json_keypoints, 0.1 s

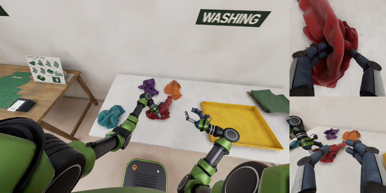R 495 -259 241, 85 46 -25, 47 -88 0, 40, tips 0 -29 145, 12 28 147, -12 28 147. L 568 -63 49, 23 -45 -87, -89 -46 0, 57, tips 0 37 146, 12 -37 147, -12 -37 147. Base. Head 8 52. Camera 108 9 862, 61 9 -79, 14 -99 0
{"right": {"points": [392.6, -314.3, 270.7, 480.8, -233.0, 241.1, 509.1, -285.4, 241.1], "thumb": [0.0, -28.8, 145.5], "index": [11.5, 27.9, 146.7], "middle": [-11.5, 27.9, 146.8]}, "left": {"points": [540.9, -9.2, 152.9, 534.2, -80.3, 49.0, 602.7, -45.0, 49.0], "thumb": [0.0, 37.5, 145.7], "index": [11.5, -36.8, 146.9], "middle": [-11.5, -36.6, 146.6]}, "base": [0.0, 0.0, 0.000], "head": [0.140, 0.907]}

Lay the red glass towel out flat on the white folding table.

{"right": {"points": [392.7, -314.3, 270.7, 480.9, -232.9, 241.0, 509.2, -285.6, 241.0], "thumb": [0.0, -28.9, 145.5], "index": [11.5, 28.1, 146.7], "middle": [-11.5, 28.1, 146.8]}, "left": {"points": [541.4, -10.9, 146.1, 535.2, -81.8, 42.2, 603.0, -46.8, 42.3], "thumb": [0.0, 37.0, 145.7], "index": [11.5, -36.4, 146.8], "middle": [-11.5, -36.1, 146.5]}, "base": [0.2, 0.1, 0.000]}
